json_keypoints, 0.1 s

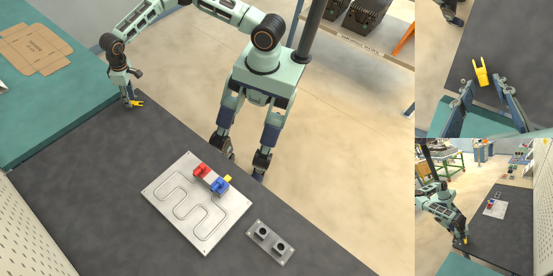R 379 -462 38, 0 0 -100, 92 39 0, 44. Base. Camera 980 229 955, -51 -26 -82, -46 89 0
{"arm": {"points": [379.5, -461.8, 157.5, 349.5, -474.3, 37.6, 408.5, -449.0, 37.4]}, "base": [0.0, 0.0, 0.000]}

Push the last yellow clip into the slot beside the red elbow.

{"arm": {"points": [379.4, -461.7, 147.0, 355.3, -471.5, 27.1, 402.5, -451.7, 26.9]}, "base": [-0.1, -0.2, 0.000]}
